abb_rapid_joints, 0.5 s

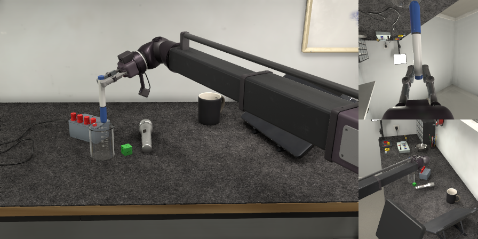R joints -29 229 293 70 -91 91, 832 648 231, -48 81 -34, -86 -50 2, 16. Torso joints 548. Camera -378 490 616, 92 -4 -38, -4 -100 1
MoveAbsJ [-29.2,229.3,293.2,70.4,-91.1,90.6], vmax, fine, tool0;
g_MoveTo 15.6;
Set_torso [547.6];

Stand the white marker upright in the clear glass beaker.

MoveAbsJ [-29.5,233.9,297.6,70.2,-90.7,90.5], vmax, fine, tool0;
g_MoveTo 0.0;
